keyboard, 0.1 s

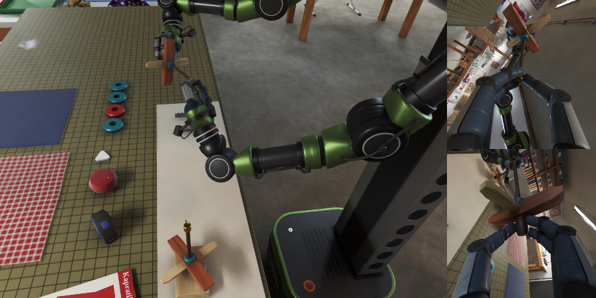R -161 480 877, -10 10 -99, -29 -95 -6, 13, tips 0 -16 145, 12 15 145, -12 14 146. L -62 467 723, -20 -19 96, -55 -79 -27, 1, tips 0 10 145, 12 -6 146, -12 -11 146. Base. Camera 712, 3 70 72, 100 -4 0

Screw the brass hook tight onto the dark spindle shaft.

R> x13 L> a1 w1 x1
